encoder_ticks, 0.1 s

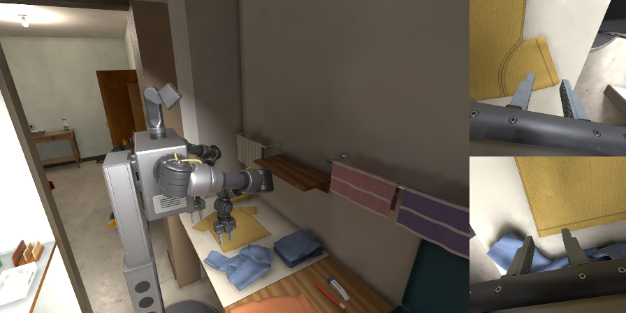R joints 74 -8 -124 105 -63 -24 108, 302 -10 61, 0 0 -100, 100 7 0, 43. L joints 65 26 -131 136 -67 -52 110, 207 237 67, 0 0 -100, -100 -7 0, 40. Torso joints 844. Base. Camera 0 -971 874, 34 88 -33, 92 -38 -5
2887,1960,637,3248,1328,1776,3282,43,2789,2349,558,3593,1290,1457,3304,40,844,0,0,2048

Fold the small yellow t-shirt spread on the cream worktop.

2866,1963,622,3217,1349,1767,3249,38,2741,2402,602,3548,1318,1450,3193,40,843,0,0,2048
